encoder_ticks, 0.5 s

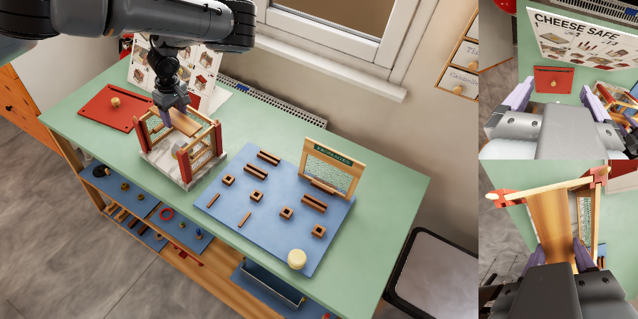R joints 63 25 -108 93 -60 -26 71, 367 -114 196, 0 0 -100, 99 -12 0, 55. L joints 30 -2 11 74 -29 -106 19, 587 259 339, 0 0 -100, 0 -100 0, 94. Torso joints 785. Base. Camera -177 -714 978, 52 34 -79, 55 -84 0
2765,2337,816,3104,1361,1754,2859,55,2392,2022,2171,2892,1722,847,2270,94,785,0,0,2048

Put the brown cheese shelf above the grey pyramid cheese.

2755,2333,812,3086,1375,1753,2844,45,2392,2022,2171,2892,1722,847,2270,94,785,0,0,2048
